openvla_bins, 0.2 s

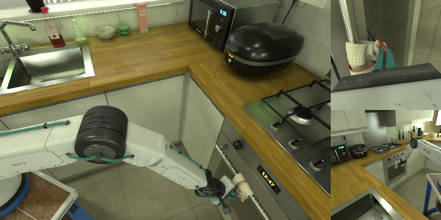R 299 374 806, 71 46 54, -61 78 14, 6. Camera 1494, 0 -70 -71

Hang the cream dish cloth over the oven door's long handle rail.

127 128 127 128 128 128 101
